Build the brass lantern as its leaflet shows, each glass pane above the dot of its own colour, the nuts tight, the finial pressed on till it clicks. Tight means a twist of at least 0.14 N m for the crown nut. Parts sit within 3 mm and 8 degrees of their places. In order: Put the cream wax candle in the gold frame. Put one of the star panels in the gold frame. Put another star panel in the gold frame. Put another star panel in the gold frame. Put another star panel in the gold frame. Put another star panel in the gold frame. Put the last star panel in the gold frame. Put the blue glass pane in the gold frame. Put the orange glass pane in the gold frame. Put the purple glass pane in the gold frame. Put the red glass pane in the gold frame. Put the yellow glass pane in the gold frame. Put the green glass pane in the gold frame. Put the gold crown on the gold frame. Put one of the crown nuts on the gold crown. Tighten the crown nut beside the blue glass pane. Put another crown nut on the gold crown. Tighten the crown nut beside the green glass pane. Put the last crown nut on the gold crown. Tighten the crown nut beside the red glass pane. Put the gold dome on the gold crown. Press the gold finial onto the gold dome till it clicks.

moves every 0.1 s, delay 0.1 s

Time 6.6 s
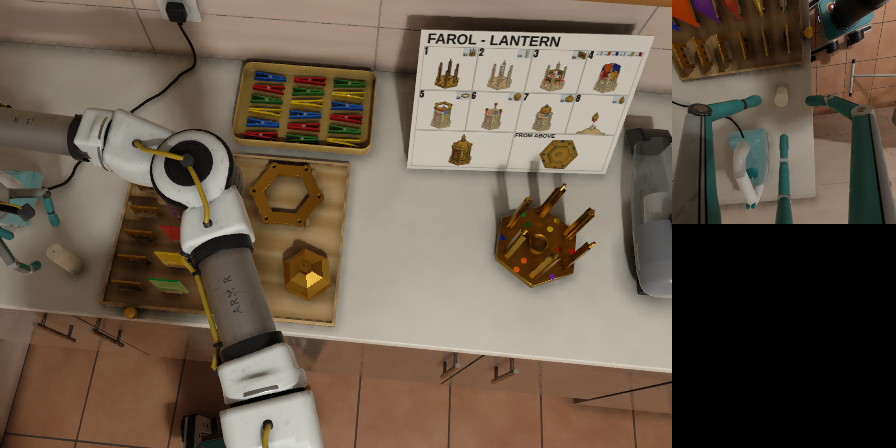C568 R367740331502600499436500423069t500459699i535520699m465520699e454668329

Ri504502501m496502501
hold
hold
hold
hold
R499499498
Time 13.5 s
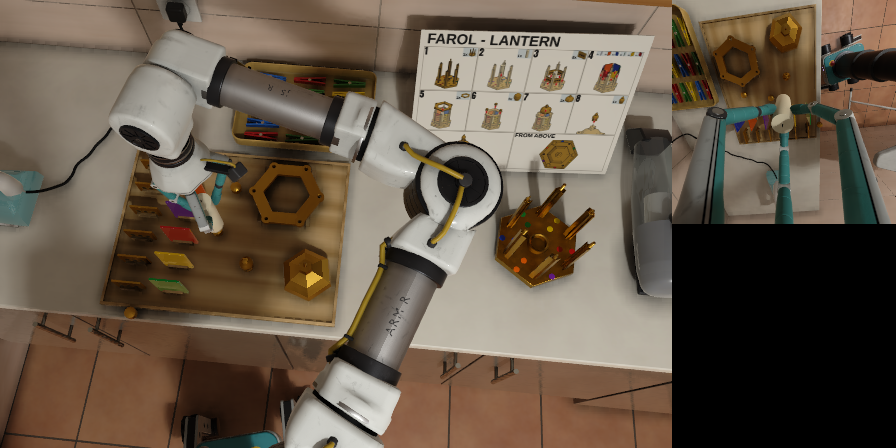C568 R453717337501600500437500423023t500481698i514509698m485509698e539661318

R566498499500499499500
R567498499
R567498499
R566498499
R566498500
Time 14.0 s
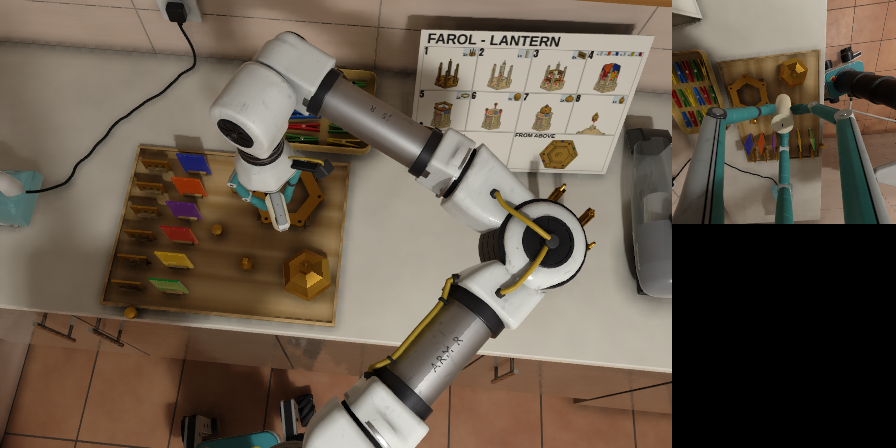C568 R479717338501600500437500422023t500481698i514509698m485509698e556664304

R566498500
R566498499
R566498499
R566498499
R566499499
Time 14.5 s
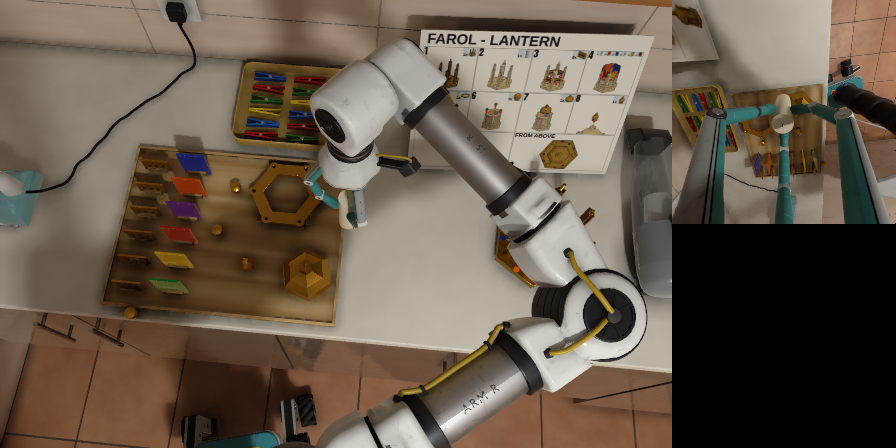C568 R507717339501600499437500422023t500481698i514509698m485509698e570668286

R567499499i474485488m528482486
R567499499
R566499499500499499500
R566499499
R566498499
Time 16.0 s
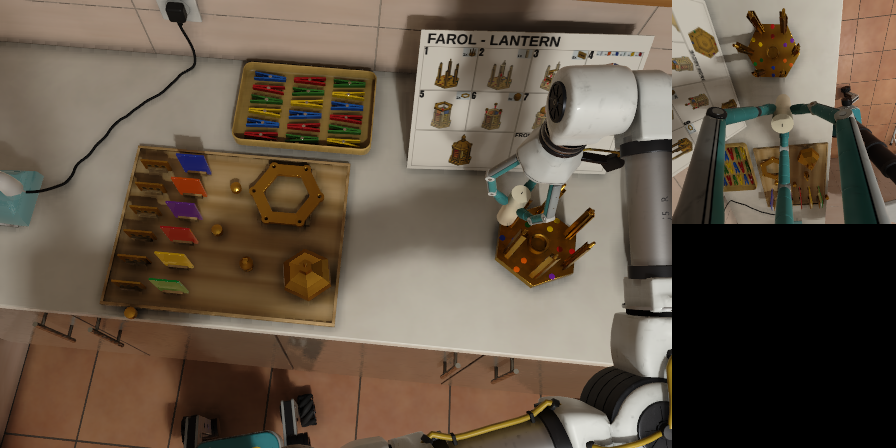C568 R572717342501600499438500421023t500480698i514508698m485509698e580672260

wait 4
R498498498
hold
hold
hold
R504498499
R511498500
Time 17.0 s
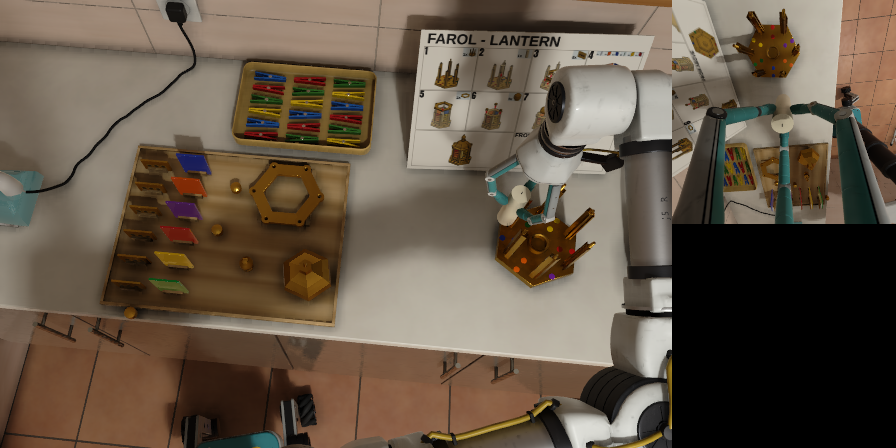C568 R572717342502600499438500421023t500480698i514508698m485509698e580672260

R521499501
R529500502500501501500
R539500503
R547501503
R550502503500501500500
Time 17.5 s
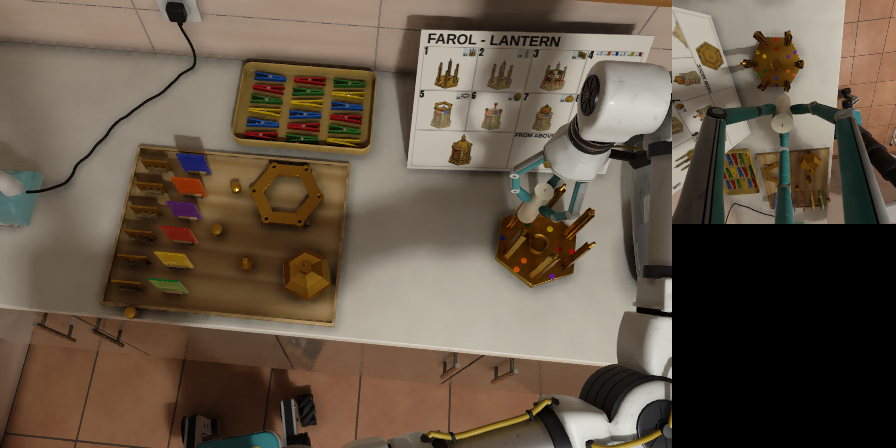C568 R585717343500600499437499422023t500480698i514508698m485509698e580672261

R548506503
R535516502
R521527501
R509535499
R503537498
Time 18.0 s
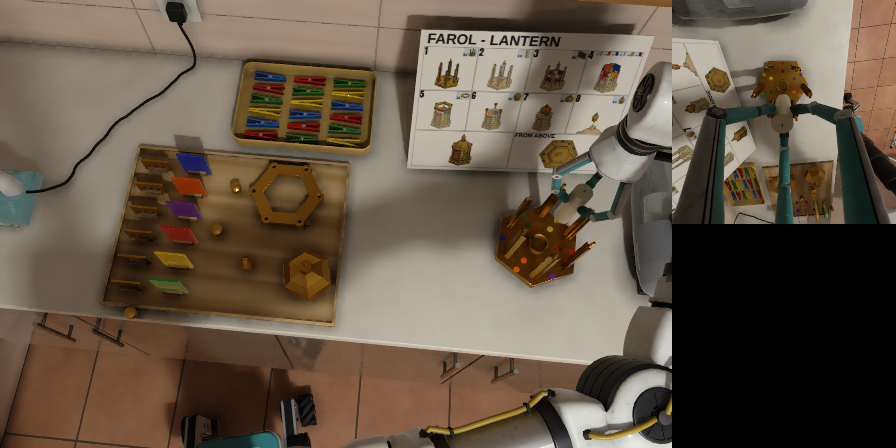C568 R599724345500600498437499422023t500480698i514508698m485509698e580672263

R500538498
R498539498
R498539498t499519494m528481486
R498539498
R499537498
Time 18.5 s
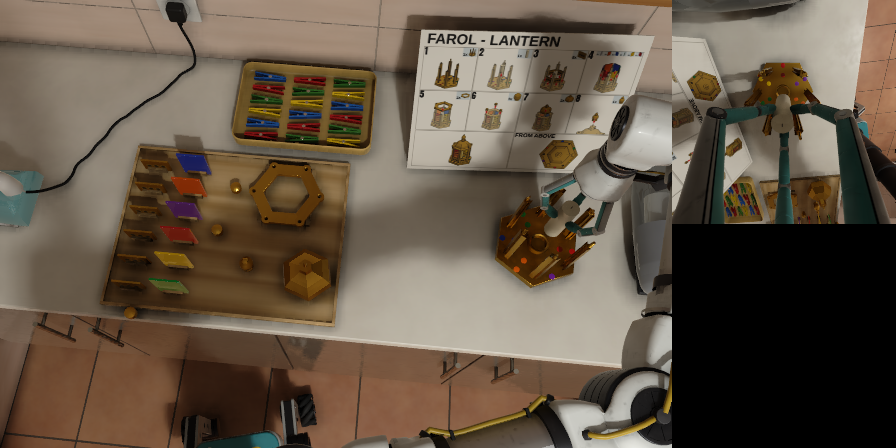C568 R599743345501600498437499422023t500480698i514508698m485509698e580674261

R499534499
R499527499
R499519499
R499510498
hold
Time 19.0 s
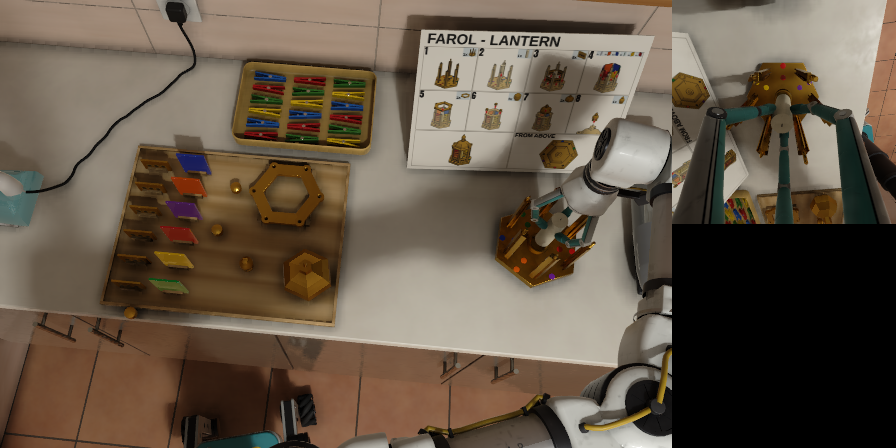C568 R600754345500600499437499422023t500480698i514508698m485509698e580675261

hold
hold
R498500499
R498502500
R498504500
R499504499
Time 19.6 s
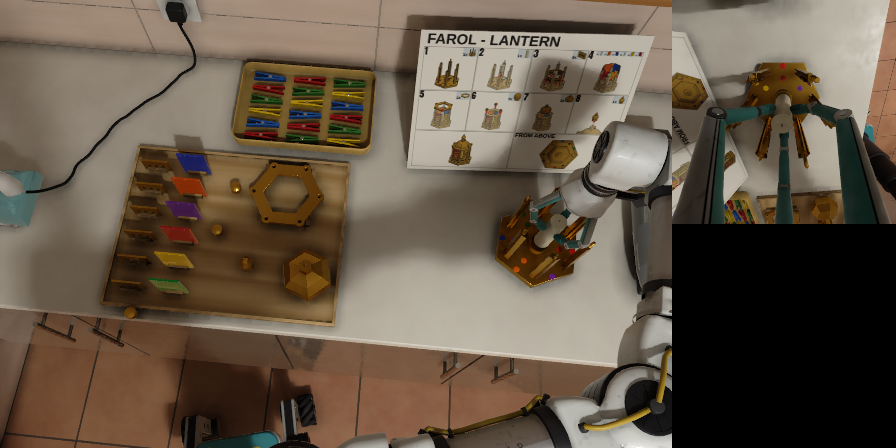C568 R600755345500600499437499422023t500480698i514508698m485509698e580675261

R499505499
R499505499
R498505499
R498505499
R498504498t499519494m528480485
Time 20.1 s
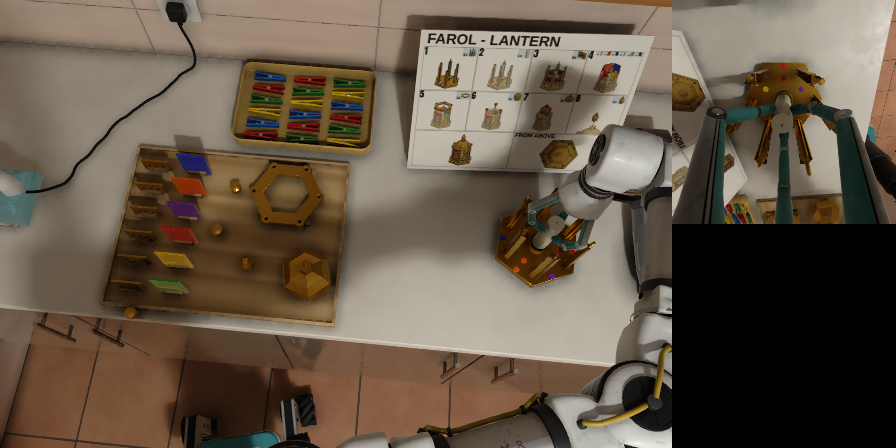C568 R600758345500600499437499422023t500480698i514508698m485509698e580675262

R499504498
R499504499
R499503499
R499502499
hold
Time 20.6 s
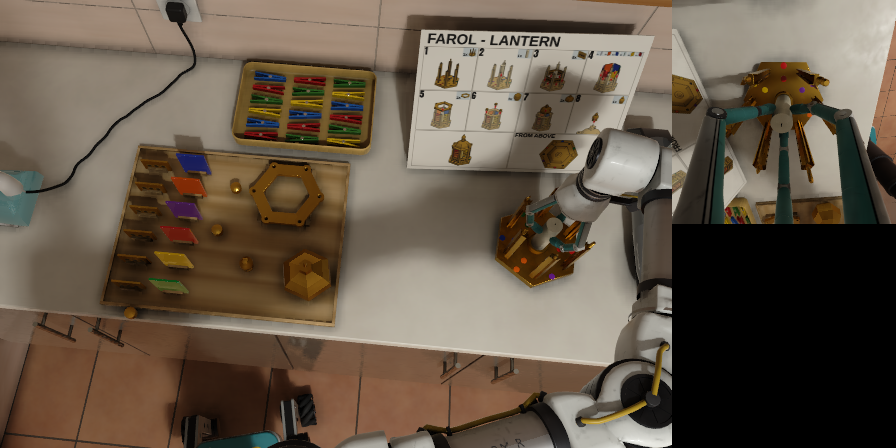C568 R600761345500600499437499422023t500480698i514508698m485509698e580676262

R499500498
hold
hold
R498498499
hold
hold
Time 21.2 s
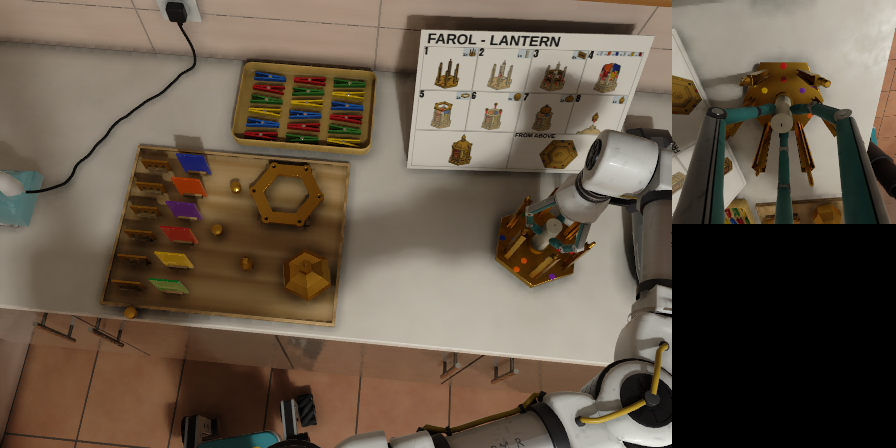C568 R600761345500600499437499422023t500480698i514508698m485509698e580676262

R498499499
R499501498
R499502498
hold
R499502499
Rt499519494i475486489
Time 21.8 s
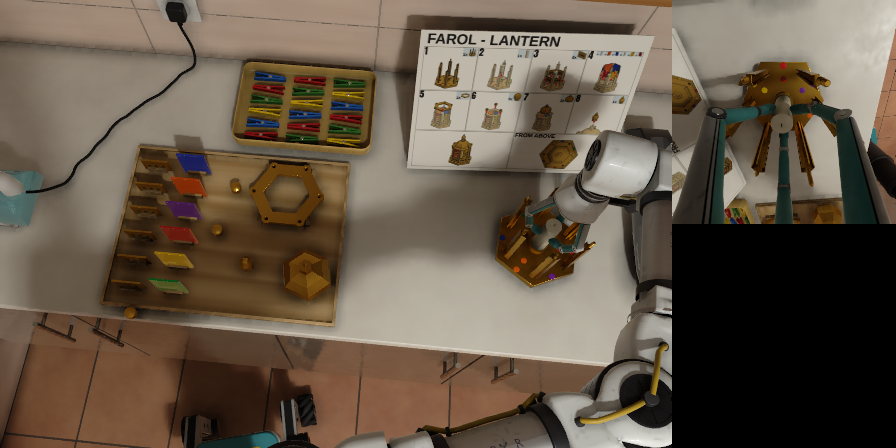C568 R600761345501600499437500422023t500480698i514508698m485509698e580676262

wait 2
R499501499t500510497i487493495m514490494
R499499499t500501500i499500500m500500501
Rt500499500i501500500m499500500
R499498499t500498500i501501500m499500500
Rt500498500i501501500m499500499
Rt500498500i502501500m498501500
Rt500494500i508504500m493504500
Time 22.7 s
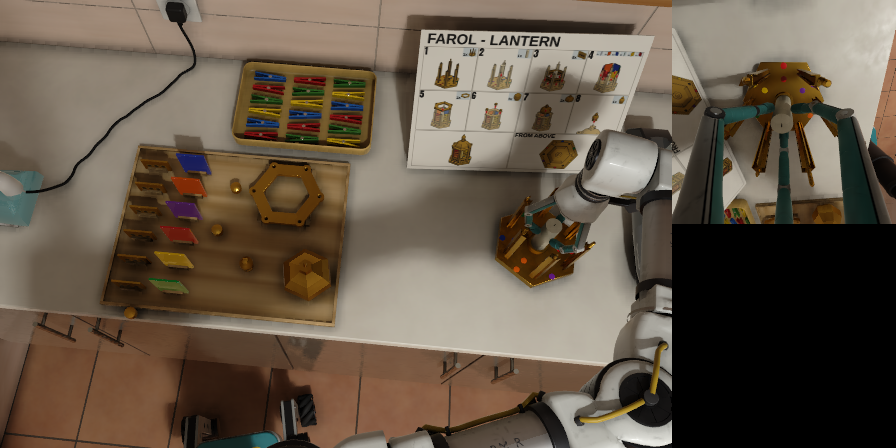C568 R600761345500600499437499422029t500477698i516510698m482510698e580676262

Rt500494501i508504501m493504501
Rt500496501i506504501
Rt500498501i504502501m497502501
hold
R499497498
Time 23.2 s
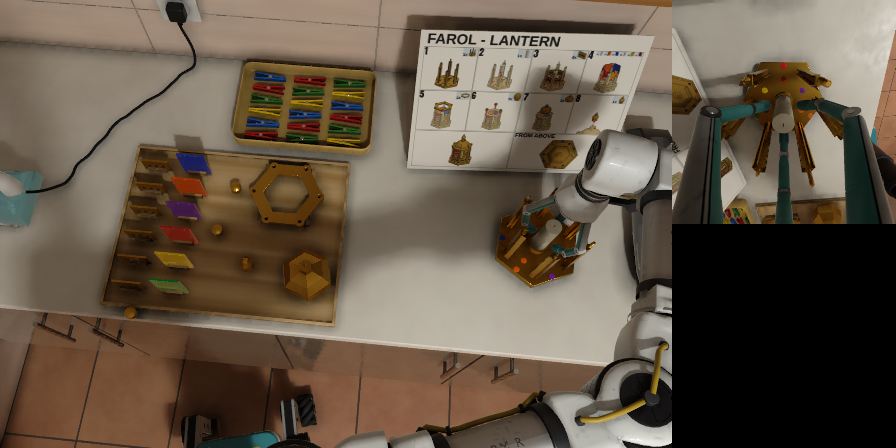C568 R600761345500600499437499422046t500470699i525514699m475515699e580676262

R499491498
R499484498i500501500
R498474499
R498465499
R498455499
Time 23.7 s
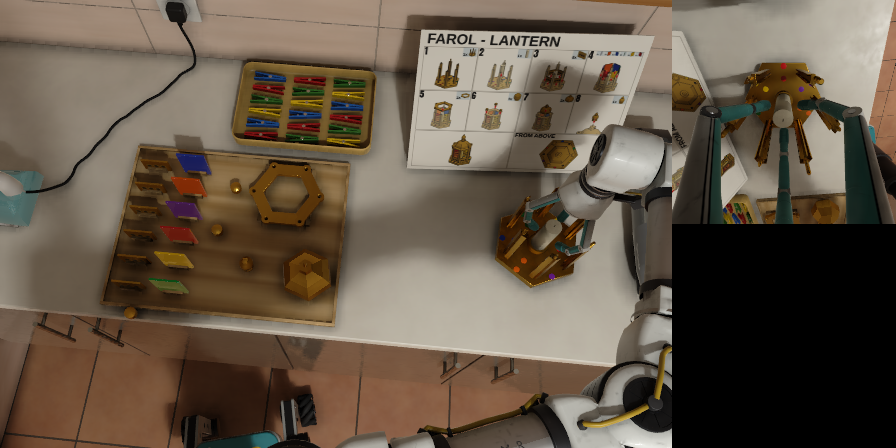C568 R600755345500600499437500422047t500470700i526515699m474515699e580675261

R498449499
R497449498
R497455498
R498466498
R499475499
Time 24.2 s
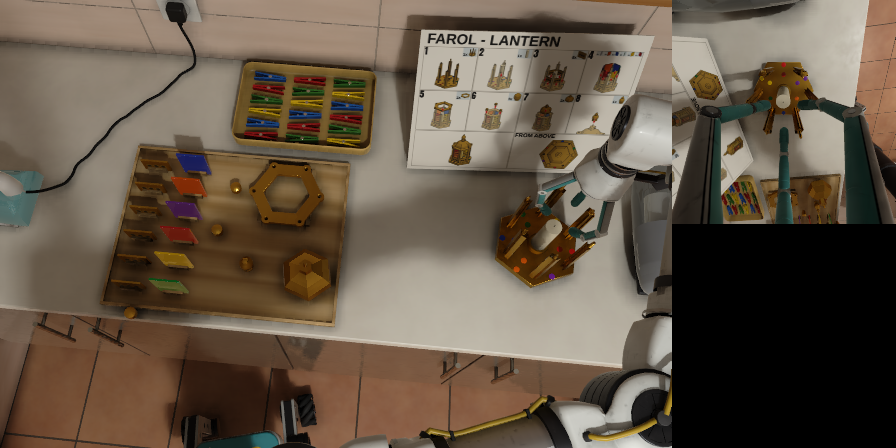C568 R599737345500600499437500422047t500470700i526515699m474515699e580673261

hold
R499492499
hold
hold
hold
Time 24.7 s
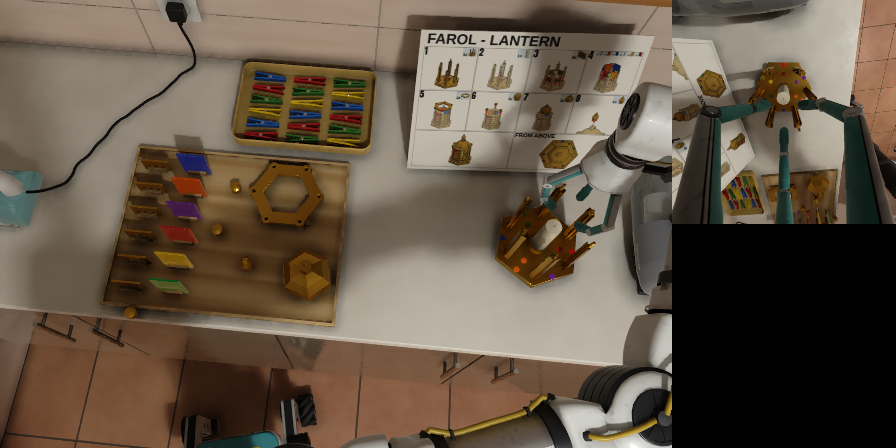C568 R599732345500600499437499422047t500470700i526515699m474515699e580673262

R493499499
R486498500500499500500
R476498502500498500500
R467497505500497500500
R455496507500495500500
R446496509500494500500
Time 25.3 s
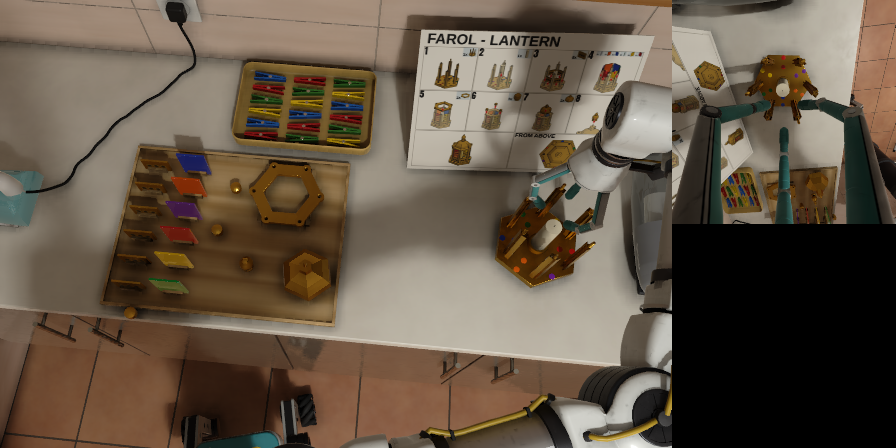C568 R593732346501600499438499421047t500470700i526515699m474515699e580673262

R439495510500493500500
R436495511500493500500t500501500i499499500m501499500
R434495511500493500500
R434496511500493500500
R433498512500493500500
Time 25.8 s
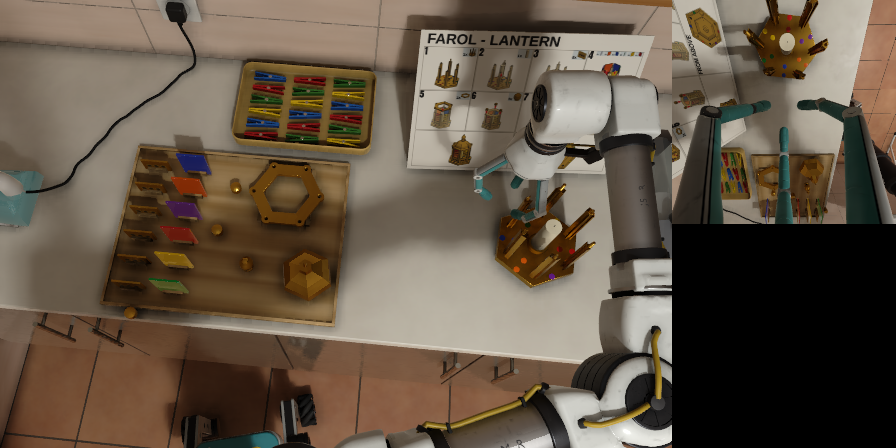C568 R567731351502600499447500415045t500471699i525515699m475514699e578674268

R434499513500493500500t500501500i499499500m501500500
R434501515500493501500i499500500
R434503516500493501500e487503534
R435505516500493501500e484502535
R435505516500492500500
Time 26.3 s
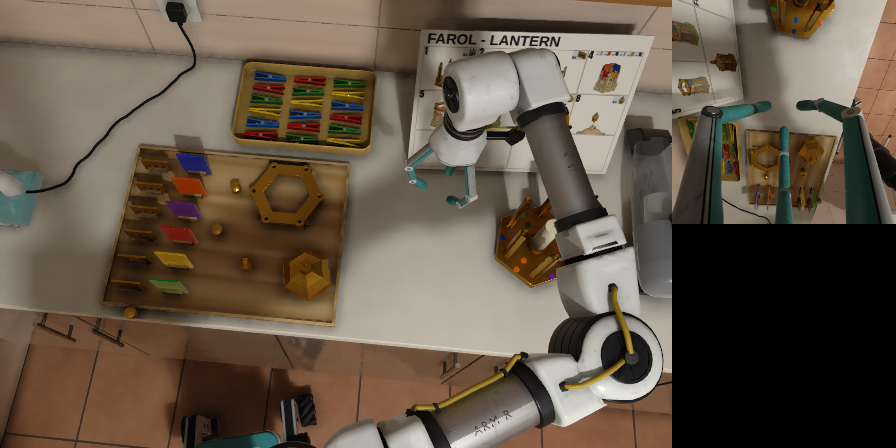C568 R540732357502600499456500410043t500472699i524514699m476514699e573675282

R435505516500492500500i500499500
R434505516500492500500
R435505516501493500500t500505499i494496499m506496499
R435505516501493501500t500502500i499499500m501499500
R436505515501493501500t500506498i493496498m507496498
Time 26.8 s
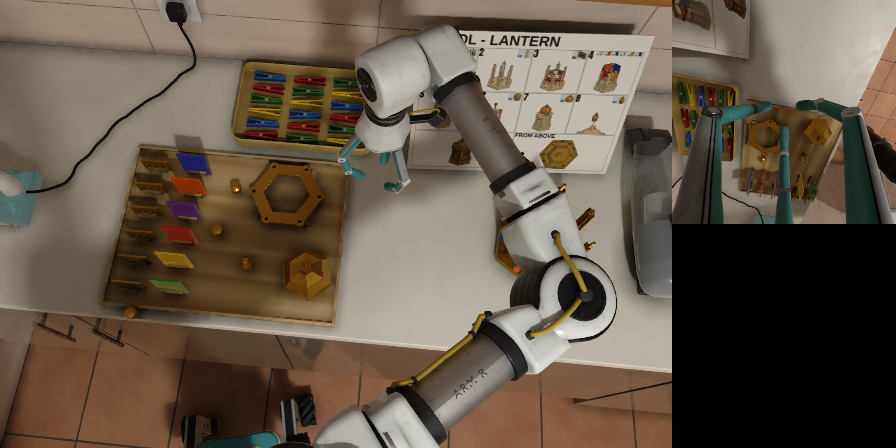C568 R513734364502600499466500406037t500475699i522512699m479512699e562677298

R435506516500493501500t500498501i502501501m498501501
R435506516500493500500e463503538
R435506517500493500500t500498501i503502501e461502537
R435505517501492500500
R436505516501492500500
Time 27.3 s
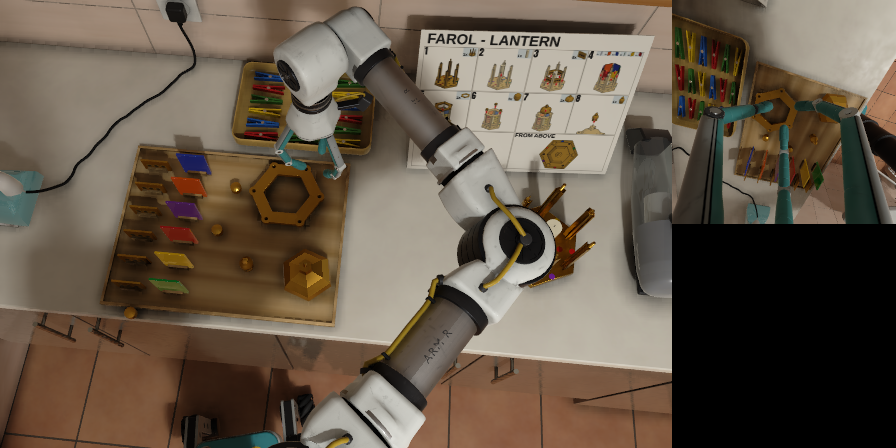C568 R486737371502600499476500403039t500474700i522513700m478513700e545679315

R436504517501492500500
R435505517500493500500i499500500m502499500
R434505516500493500500m501500500
R434506516501493500500
R434505515501493500500
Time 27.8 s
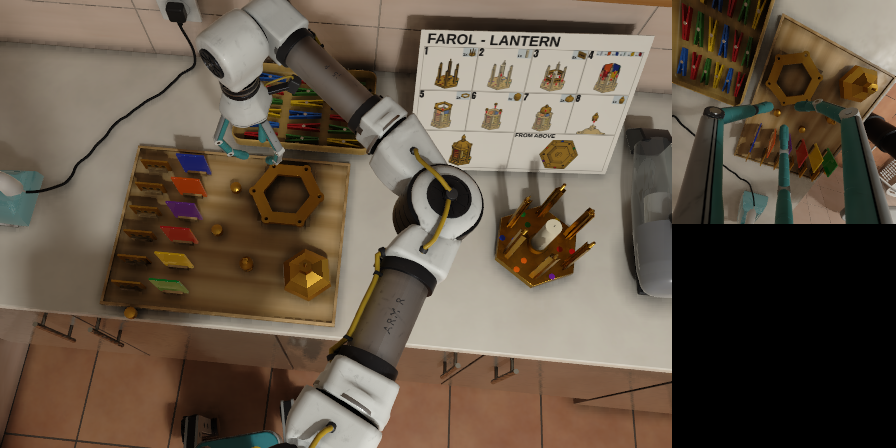C568 R463740377502600499486499401037t500474699i522513699m479512700e528680325

R435505515501493501500m501499500
R435506514501494501500t500501500m500499500
R434508512
R434510509501498500500
R434510508
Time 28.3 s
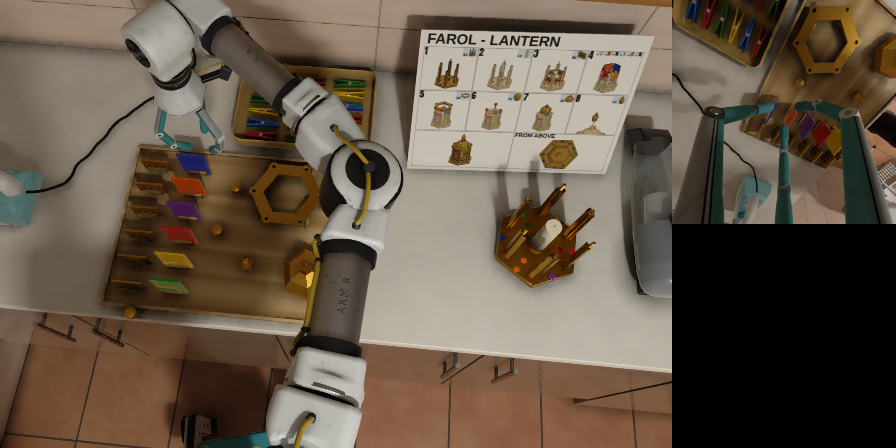C568 R435743384502600499495499400036t500475699i521513699m479512700e503680333

R436511507
R441511506
R454516503
R469521502
R484522501
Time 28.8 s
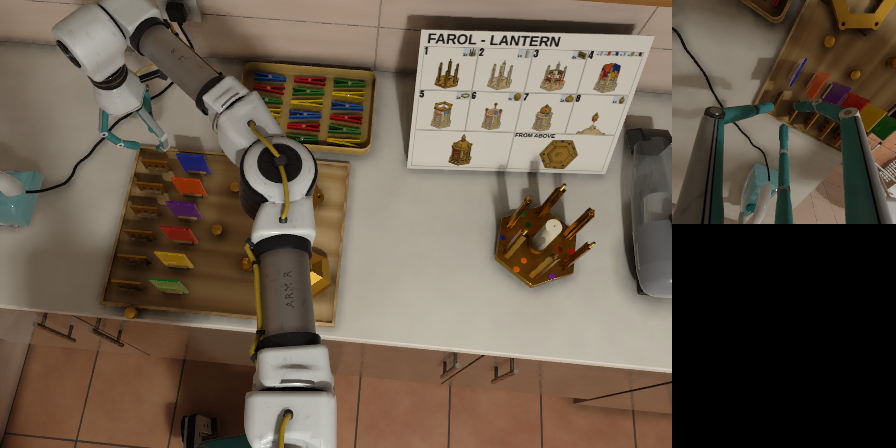C568 R410748387502600499495499400036t500475699i521513699m479512700e476681334

R494518500
R498511499
hold
hold
hold
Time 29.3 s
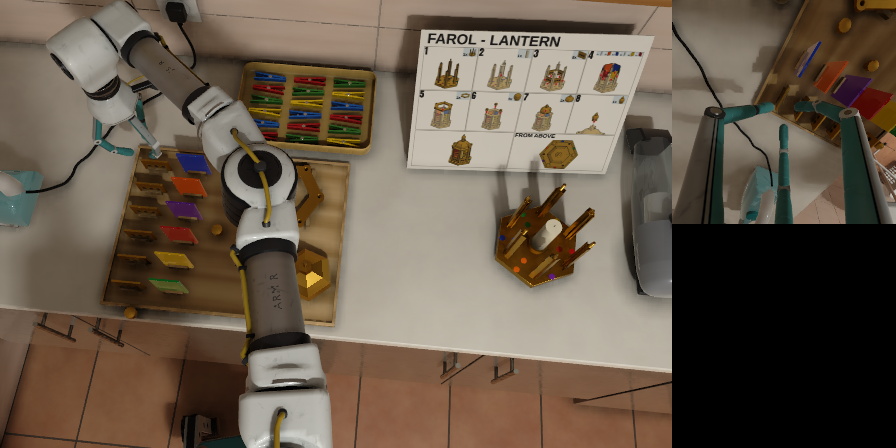C568 R406755387502600500495500400036t500475699i521513699m479512700e472684333

hold
hold
hold
R500499498
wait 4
R499503498
R499509498
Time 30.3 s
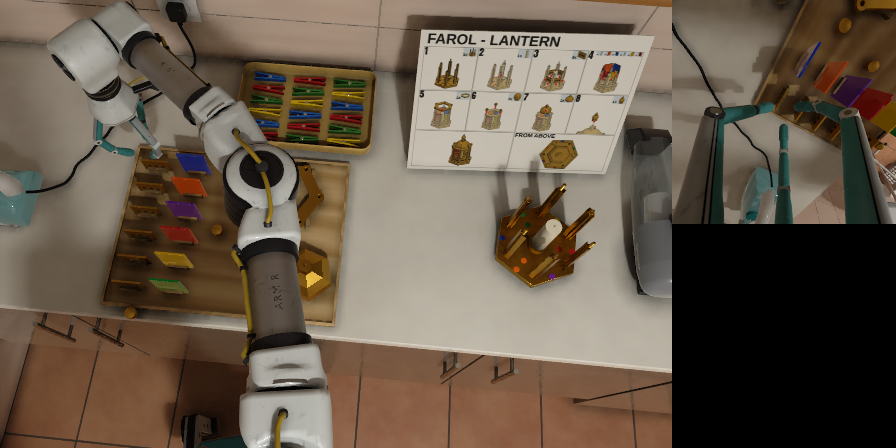C568 R406756387502600500495500400036t500475699i521513699m479512700e472684333

R500517498
R500524499
R500527499
R500528499m501500500
R499526498t500501500i499499500
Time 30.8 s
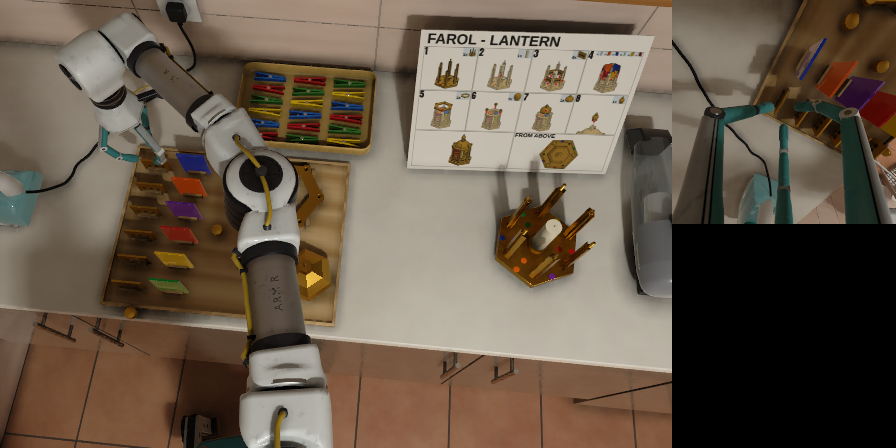C568 R406764387502600500495500400036t500475699i521513699m479512700e472689332

R500524498
R499519498
R499514499
R499509498
hold
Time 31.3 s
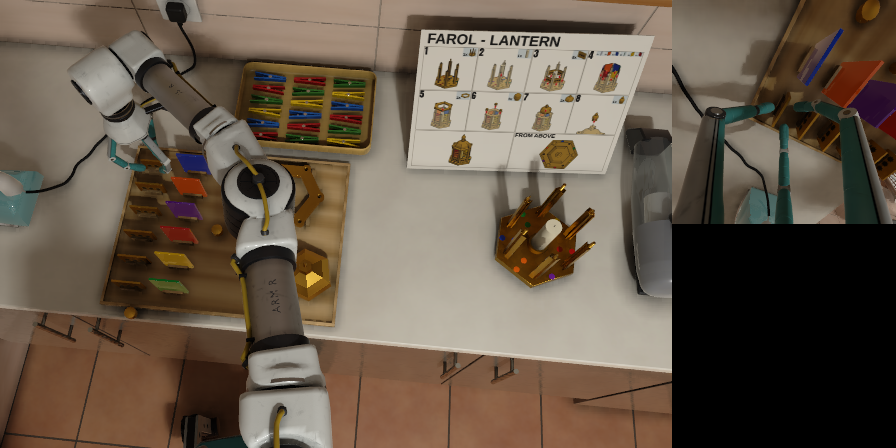C568 R406773387502600500495500400034t500476699i520512699m480512700e471693331

hold
Rt500502500i498499500m503498500
Rt500505500i496498500m505497500
Ri496498500
Rt500505500i496498500m505497500
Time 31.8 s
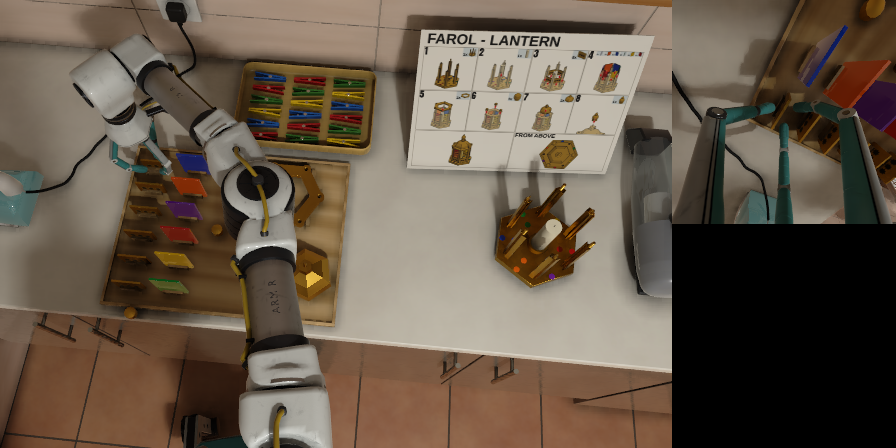C568 R406774387502600500495500400029t500479699i519511699m482510700e471693331

Rt500504500i496498500m505497500
Rt500504500i496498500m505497500
Rt500504500i496498500m505497500
Rt500504500i496498500m505497500
Rt500504500i496498500m505497500
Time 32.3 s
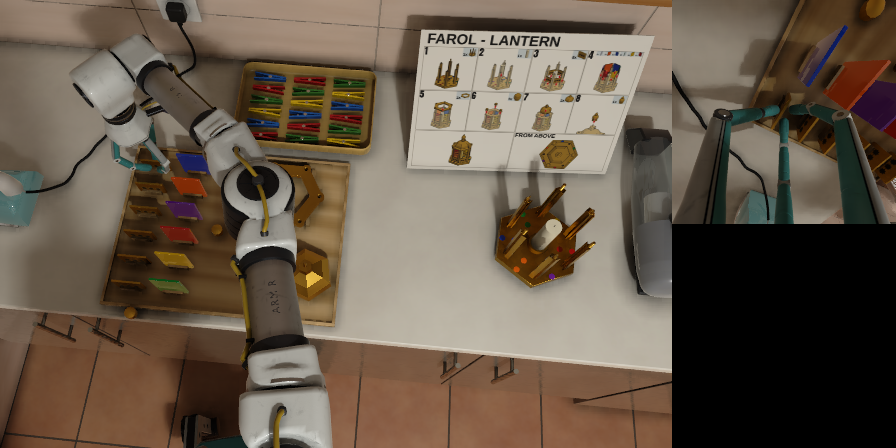C568 R406774387502600500495500400012t500487699i512507699m491505700e471693331

Rt500505500i496497500m505497500
Rt500499500i496497500m505497500
Rt500499500i496497500
Ri496498500
Ri495498500m501499499
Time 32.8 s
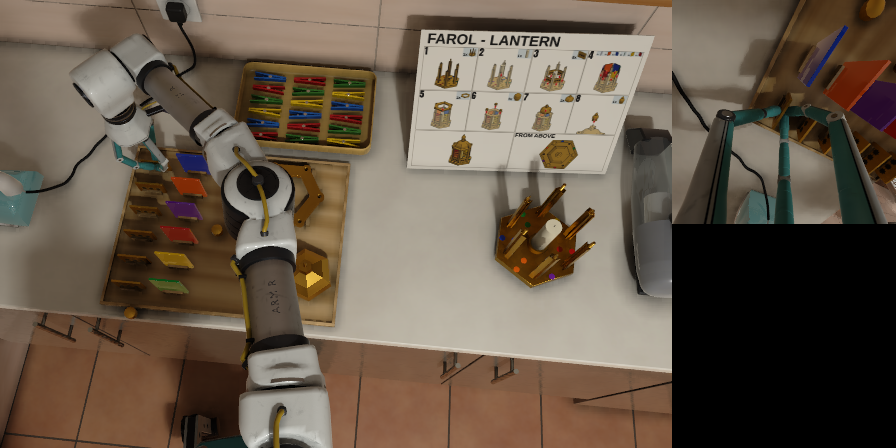C568 R406774387502600500495500400004t500487700i507503700m496502700e471693331

Rt500506498i493497497m509495496
Rt500517493i481490490m522488489
Rt500526489i470483482m533482481
Rt500526489i468482481m535480479
Rt500525489
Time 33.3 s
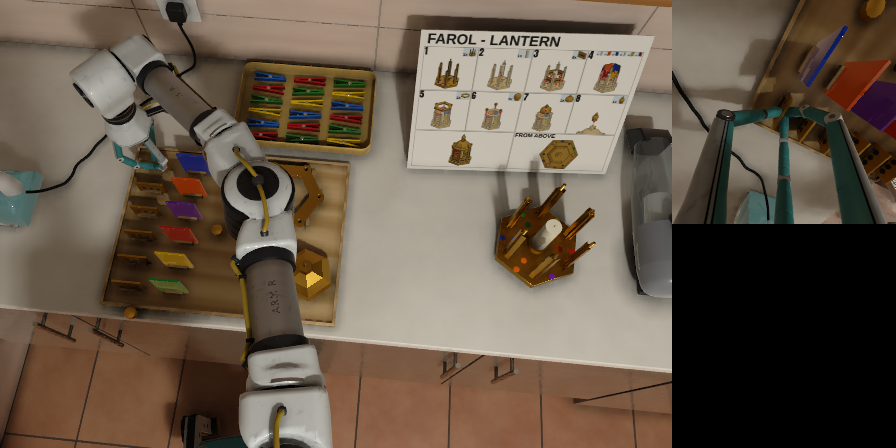C568 R406774387502600500495500400000t500491698i504502699m497501700e471693331

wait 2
R499493499
R500487499
R499481499
R500478499
R500473499
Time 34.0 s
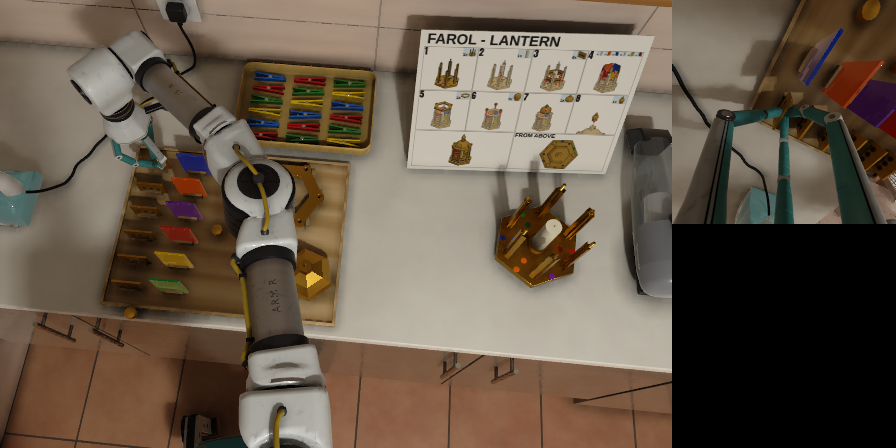C568 R406770387501600500495500400000t500491698i504502699m497502700e471691332

R500467499
R499456499
R500448497
R506443497500499500500
R517445495
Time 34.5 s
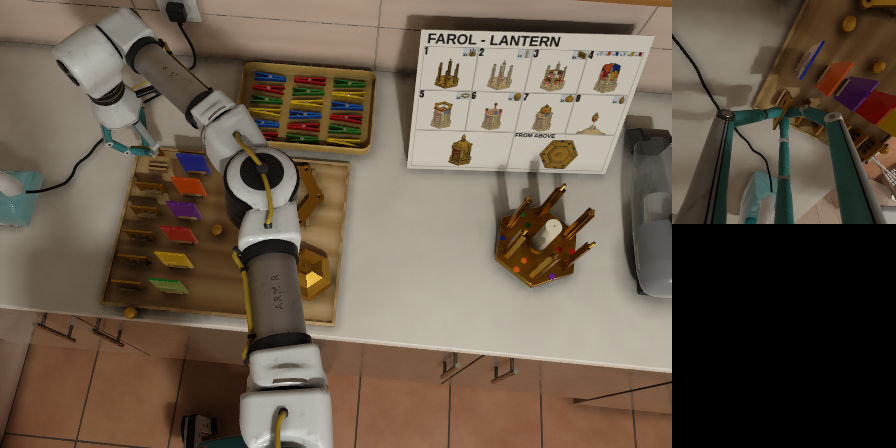C568 R406757387501600500495500400000t500491698i504502699m497502700e473685333

R535458492500497500500
R551473489500496500500
R563487486499495500500
R567491486499495500500
R567492485499495499500
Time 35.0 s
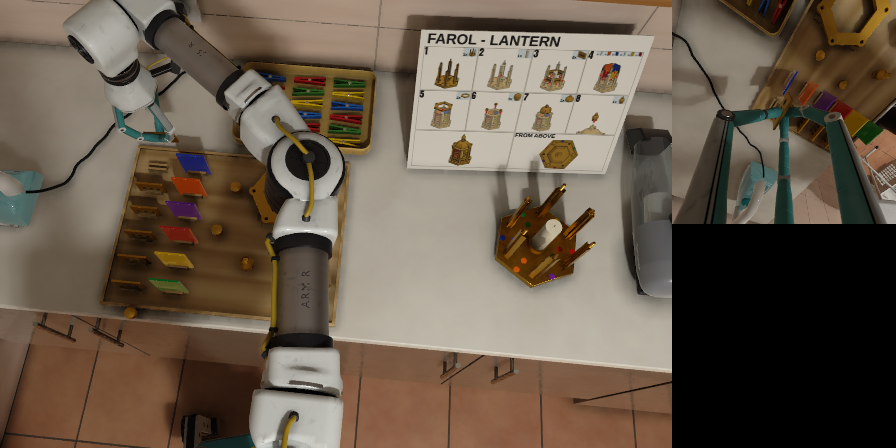C568 R424741384501600501500501400000t500491698i504502699m497502700e497678334

R565492485499495499500
R565492485499495499500
R565493485499495500500
R566493485499495500500
R566493485499495500500
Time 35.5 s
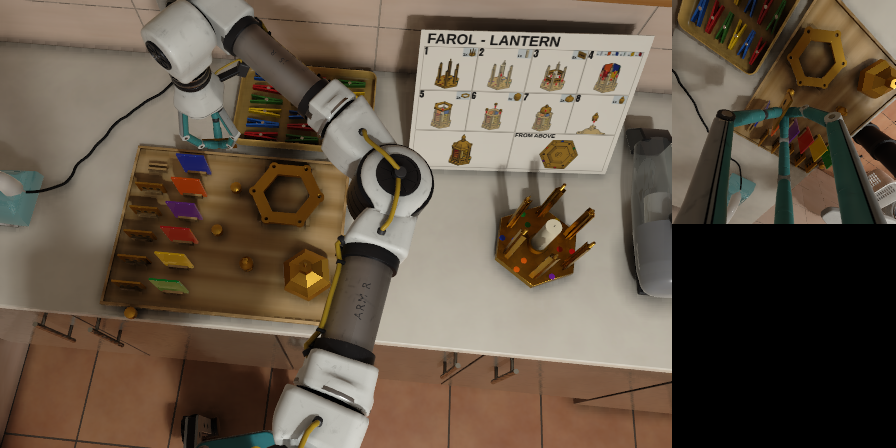C568 R453738380501600500507500400000t500491698i504502699m497502700e523678327

R566492485500495499500
R566491485500495499500
R566491484500495499500
R566492484499495500500
R567492485499495500500
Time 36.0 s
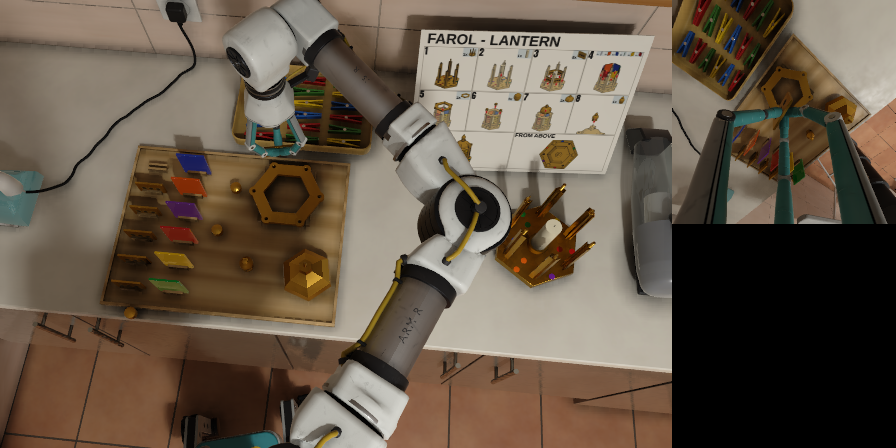C568 R478735376501600501514501401000t500491698i504502699m497502700e540678318

R567491486499495500500
R566490486500495500500
R566491485500495499500
R566491486500495499500
R567491486500495499500
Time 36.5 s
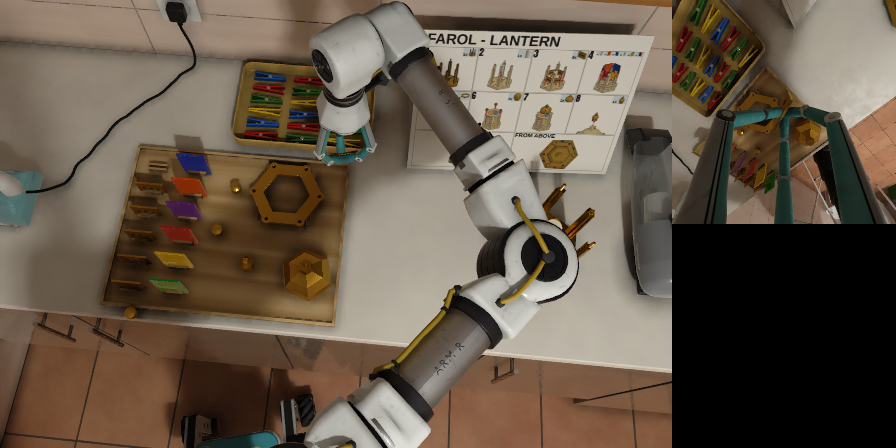C568 R510732371501600500522500402000t500491698i504502699m497502700e560677300

R566491486500496499500
R566491485500496499500
R565491485500495499500
R566492486500495500500
R566493487500495500500e516494469
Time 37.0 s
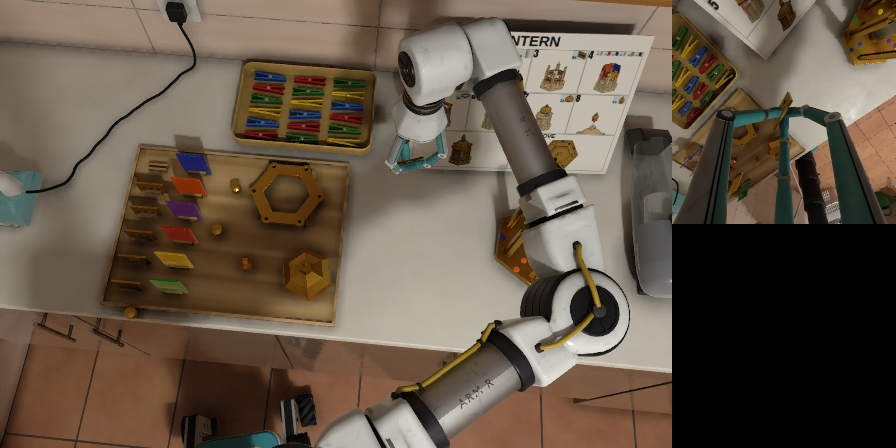C568 R539729366502600501529500404000t500491698i504502699m497502700e571675286

R567495488
R567496490500497499500
R567498491
R566499492500498499500
R566500492
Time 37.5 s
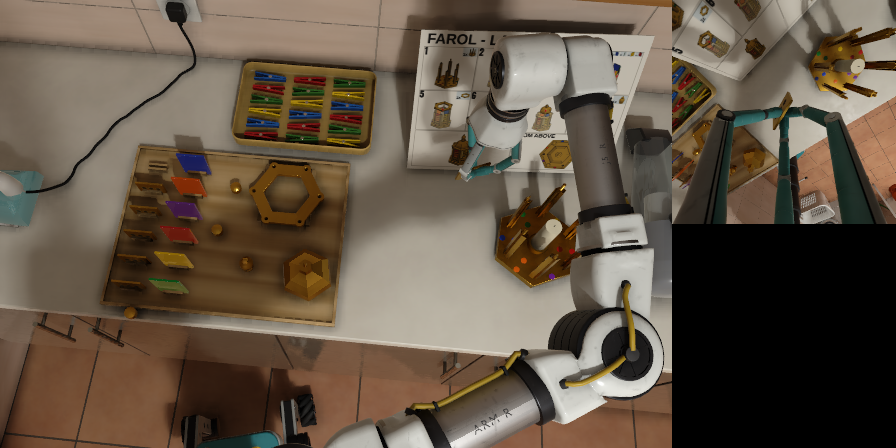C568 R567728363501600500533500406000t500491698i504502699m497502700e575673276

R565500492500498499500
R561500493
R552503494
R540508495
R525512496
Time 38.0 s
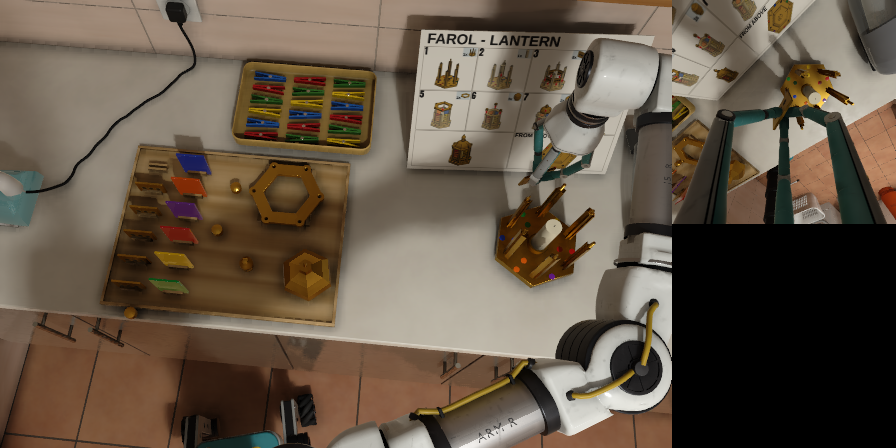C568 R593729362501600500535500406000t500491698i504502699m497502700e576673275

R512512497
R503508498
hold
hold
hold
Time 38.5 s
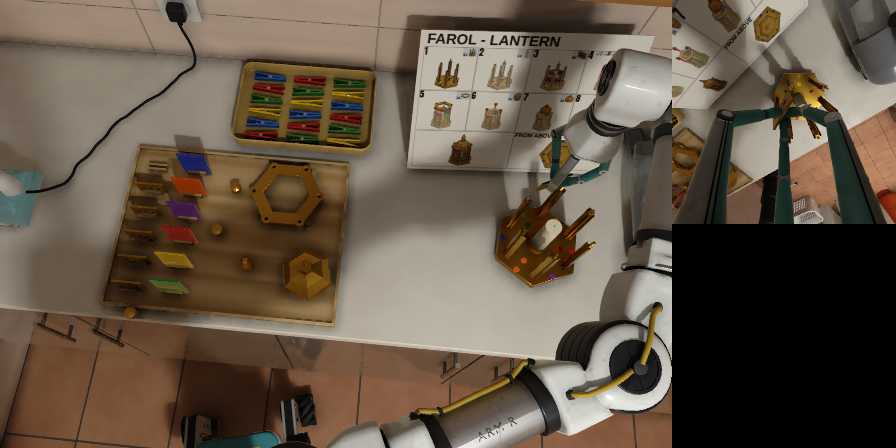C568 R598733361502600500535499406000t500491698i504502699m497502700e576674274

hold
hold
R498498499
hold
R497498499501499501500
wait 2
R499498499500500500500
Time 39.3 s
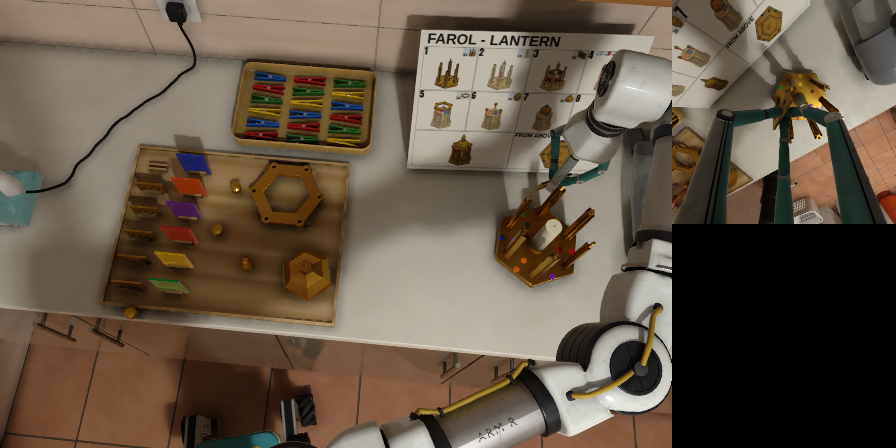C568 R598733361501600501536500407000t500491698i504502699m497502700e576674274

R499498499
Rt500522491i471484483m532481481
R499498499499500500500t500519493i474486486m528484484
R499499499498501499500t500517494i477487488m525485486
R499500500496501499500t500515495i479488490m523486488
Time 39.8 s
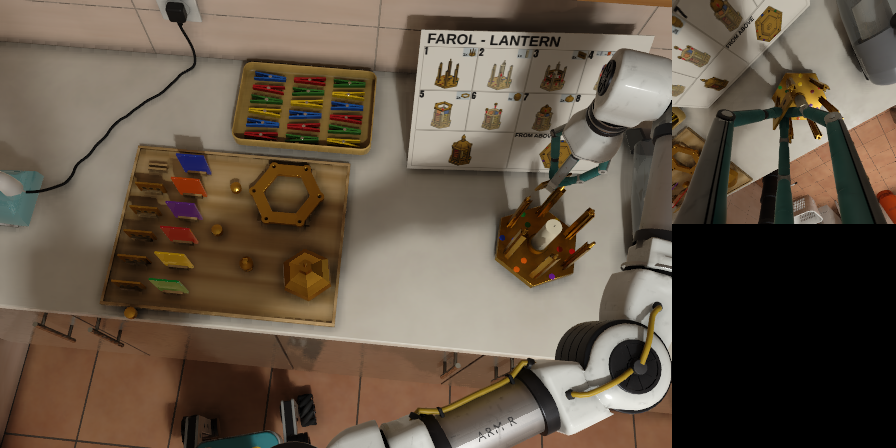C568 R598733362501600500535499407000t500491698i504502699m497502700e576674275

R498501500495501499500t500514495i481489490m522487488
R499501500493501499500t500514495i482490491m521488489
R498501500493501498500t500513495
R499502500494501498500t500513496i483491492m520488490
R498503500495501498500t500512496m519489490
